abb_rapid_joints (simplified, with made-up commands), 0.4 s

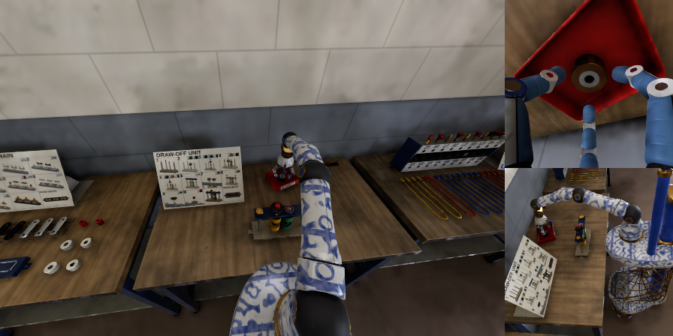R joints 16 69 23 43 -23 66 -43, 716 -92 919, 9 -1 -100, 73 69 6, 61, tips 0 -39 147, 34 20 147, -33 19 147. Torso joints 591. Base. Camera 23 144 1621, 73 -6 -68, -8 -100 0
MoveAbsJ [16.1,68.6,22.6,43.4,-22.7,65.9,-43.0], v10, fine, tool0;
g_MoveTo 61.2;
Set_thumb [0.0,-38.6,146.7];
Set_index [33.7,19.9,147.3];
Set_middle [-32.7,19.4,147.0];
Set_torso [591.3];
Set_base [0.0,0.0,0.0];

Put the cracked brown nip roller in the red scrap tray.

MoveAbsJ [19.4,54.7,23.5,60.2,-21.0,64.8,-40.8], v200, fine, tool0;
g_MoveTo 62.6;
Set_thumb [0.0,-39.1,146.6];
Set_index [34.1,19.1,146.3];
Set_middle [-33.9,20.5,146.9];
Set_base [0.1,-0.1,0.0];
